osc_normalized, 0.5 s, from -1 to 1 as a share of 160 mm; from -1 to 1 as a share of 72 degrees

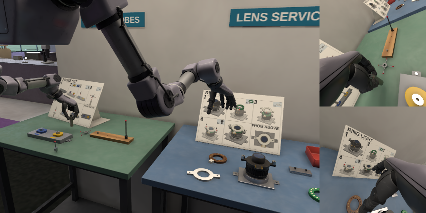R 585 -427 1120, 7 3 -100, 91 -41 5, 96, tips 15 -12 123, 26 105 124, 5 106 125, -16 106 122, -40 102 103. L 458 377 977, 0 0 -100, -76 65 0, 10, tips 15 -34 124, 21 -59 125, 5 -58 125, -12 -43 56, -28 -40 51. Base. Camera -379 -617 1399, 86 43 -28, 45 -89 2

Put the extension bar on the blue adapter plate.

[0.000, 0.000, 0.000, 0.000, 0.000, 0.000, -1.00, 0.000, 0.000, 0.000, 0.000, 0.000, 0.000, 0.000, 0.000, 0.000, 0.000, 0.000, 0.000, 0.000, 0.000, 0.000, 0.000, 0.000, 0.000, 0.000, 0.000, 0.000, 1.00, 0.000, 0.000, 0.000, 0.000, 0.000, 0.000, 0.000, 0.000, 0.000, 0.000, 0.000, 0.000, 0.000, 0.000, 0.000, 0.023, 0.311, 0.083]
